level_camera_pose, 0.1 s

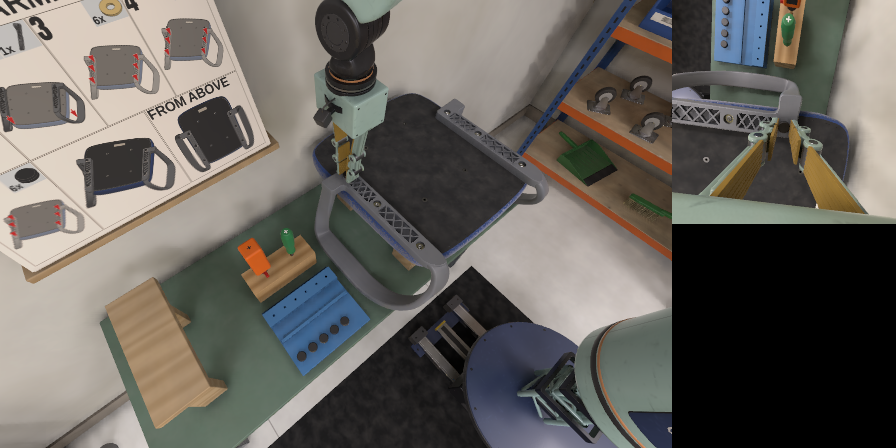R 24 589 496, 0 100 0, -62 0 78, 22. Base. Camera 841, -1 87 50, 100 1 0
R506647374500600500438500578022 B500500500

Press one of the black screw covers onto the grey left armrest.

R506648374500600500438500578014
